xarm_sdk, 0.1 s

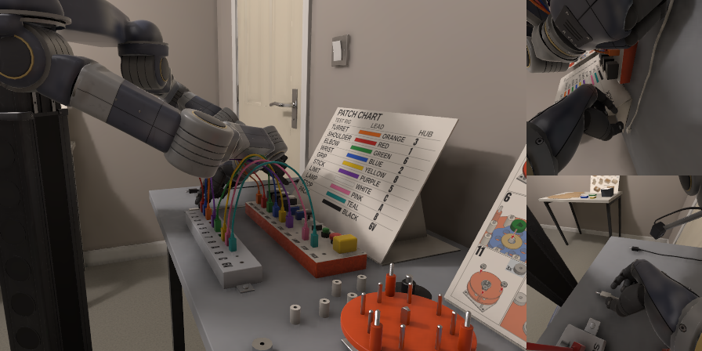R 249 123 27, -53 -33 -78, -52 85 -1, 8, tips 15 30 124, 15 64 125, 6 43 74, -10 40 66, -22 40 59. L 444 249 61, 69 28 -67, -37 93 0, 9, tips 15 -29 125, 15 -63 125, 6 -43 74, -10 -40 66, -22 -39 59. Base. Camera 554 -814 316, -15 96 -22, 99 15 0
right.set_servo_cartesian([248.6, 122.6, 26.9, -179.5, -38.5, -149.0])
right.set_gripper_position(74)
right.move_thumb(14.7, 30.1, 123.9)
right.move_index(15.4, 63.8, 125.4)
right.move_middle(6.2, 43.2, 73.8)
right.move_ring(-9.9, 40.4, 65.7)
right.move_little(-21.7, 39.6, 59.1)
left.set_servo_cartesian([444.4, 248.7, 60.6, 179.8, 48.1, -158.2])
left.set_gripper_position(79)
left.move_thumb(15.2, -29.5, 124.6)
left.move_index(15.2, -63.4, 125.3)
left.move_middle(6.2, -43.2, 74.4)
left.move_ring(-10.2, -40.3, 65.9)
left.move_little(-21.7, -38.9, 59.3)
base.move(0.0, 0.0, 0.0)

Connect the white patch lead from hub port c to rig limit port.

right.set_servo_cartesian([243.2, 119.3, 17.4, -179.7, -38.8, -148.5])
right.set_gripper_position(19)
right.move_thumb(14.7, 33.5, 123.9)
right.move_index(15.4, 59.4, 125.4)
right.move_middle(6.1, 43.2, 74.1)
right.move_ring(-9.9, 40.4, 65.5)
right.move_little(-21.4, 39.5, 58.8)
left.set_servo_cartesian([444.5, 248.8, 60.5, 179.8, 48.1, -158.2])
left.move_thumb(15.3, -30.1, 124.5)
left.move_index(15.9, -63.2, 125.3)
left.move_middle(5.8, -43.7, 73.8)
left.move_ring(-10.3, -40.3, 65.8)
left.move_little(-21.2, -38.9, 58.6)
